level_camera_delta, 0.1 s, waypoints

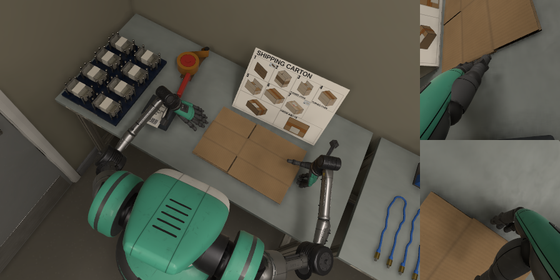R 459 1238 446, -61 70 37, 60 71 -36, 96, tips 15 -12 123, 21 106 124, 4 106 125, -13 107 122, -28 104 102. L -22 1284 681, -15 98 14, -98 -17 12, 28, tips 56 -104 75, 26 -140 101, 4 -153 102, -18 -145 98, -39 -123 85. Base. Camera 2122, 7 91 42, 100 -8 0

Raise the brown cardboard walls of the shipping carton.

R498502502500500499500 L502504498500499500501t500500500i501497496m500500500r501500500l500500500
